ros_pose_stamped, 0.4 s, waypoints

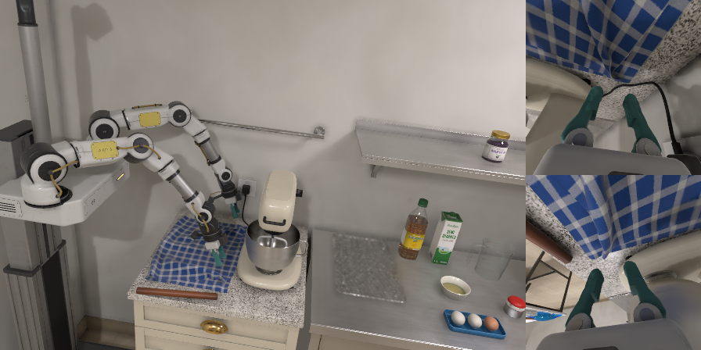R 554 30 95, 34 -3 -94, 9 100 0, 30. L 548 368 98, 34 3 -94, -8 100 1, 29. Camera 766 -1158 1005, -7 90 -42, 99 12 10
right_pose: {position: {x: 0.5538, y: 0.0301, z: 0.0949}, orientation: {x: 0.043, y: 0.984, z: -0.008, w: 0.174}}
right_gripper: {position: 0.0298}
left_pose: {position: {x: 0.5476, y: 0.3679, z: 0.0976}, orientation: {x: -0.039, y: 0.984, z: 0.010, w: 0.174}}
left_gripper: {position: 0.0295}

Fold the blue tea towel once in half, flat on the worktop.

right_pose: {position: {x: 0.5530, y: 0.0264, z: 0.0926}, orientation: {x: 0.043, y: 0.984, z: -0.009, w: 0.173}}
left_pose: {position: {x: 0.5470, y: 0.3694, z: 0.0943}, orientation: {x: -0.040, y: 0.984, z: 0.011, w: 0.173}}
